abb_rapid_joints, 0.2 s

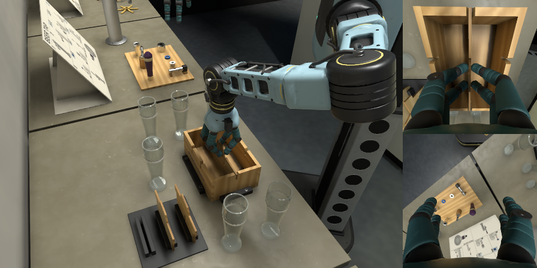R joints 104 11 -88 58 99 -101 -42, 558 -54 1082, 0 0 -100, 0 100 0, 112, tips 19 -66 131, 19 66 131, -19 66 131, -19 -66 131. L joints -19 101 0 129 87 -69 75, 346 341 882, -1 0 -100, -83 -56 1, 3, tips 19 9 130, 19 -10 131, -19 -10 131, -19 10 131. Torso joints 687. Camera 265 959 1486, 16 -73 -67, -98 -21 0
T_ROB_R: MoveAbsJ [103.5,10.5,-87.7,57.6,98.7,-101.2,-41.8], vmax, fine, tool0;
T_ROB_R: g_MoveTo 111.7;
T_ROB_R: Set_thumb [18.6,-65.9,131.1];
T_ROB_R: Set_index [18.6,65.7,131.2];
T_ROB_R: Set_middle [-18.6,65.7,131.2];
T_ROB_R: Set_ring [-18.6,-65.7,131.2];
T_ROB_L: MoveAbsJ [-18.9,101.0,0.2,128.6,86.7,-68.9,74.9], vmax, fine, tool0;
T_ROB_L: g_MoveTo 3.2;
T_ROB_L: Set_thumb [18.6,9.4,130.0];
T_ROB_L: Set_index [18.6,-10.0,130.7];
T_ROB_L: Set_middle [-18.6,-9.9,130.7];
T_ROB_L: Set_ring [-18.6,9.5,130.6];
Set_torso [687.5];

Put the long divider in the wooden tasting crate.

T_ROB_R: MoveAbsJ [103.6,10.8,-87.6,58.1,98.8,-101.2,-41.6], vmax, fine, tool0;
T_ROB_L: MoveAbsJ [-1.7,105.2,-10.5,129.3,94.7,-71.3,71.1], vmax, fine, tool0;
T_ROB_L: g_MoveTo 17.4;
T_ROB_L: Set_thumb [18.6,16.8,130.1];
T_ROB_L: Set_index [18.6,-17.5,130.7];
T_ROB_L: Set_middle [-18.6,-17.4,130.8];
T_ROB_L: Set_ring [-18.6,16.9,130.6];
